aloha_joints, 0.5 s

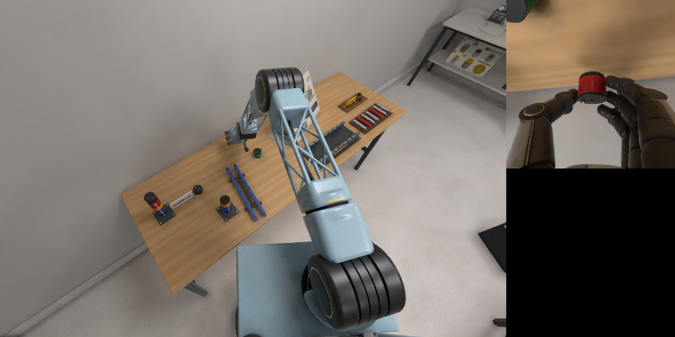R joints -11 74 6 80 2 -14 -100, 929 245 878, 60 21 -78, -32 95 1, 43, tips 0 -32 175, 30 32 177, 0 35 178, -30 25 177. Torso joints 756. Base. Camera 11 199 1895, 55 -3 -83, -6 -100 0
[-0.189, 1.297, 0.106, 1.405, 0.026, -0.236, -1.737, 0.28, 0.000, -0.032, 0.175, 0.030, 0.032, 0.177, 0.000, 0.035, 0.178, -0.030, 0.025, 0.177, 0.756, 0.000, 0.000, 0.000]

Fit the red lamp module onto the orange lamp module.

[-0.314, 1.220, 0.000, 1.551, 0.200, -0.314, -1.668, 0.18, 0.000, -0.021, 0.172, 0.030, 0.030, 0.177, 0.000, 0.021, 0.175, -0.030, 0.024, 0.177, 0.756, 0.000, 0.000, 0.000]
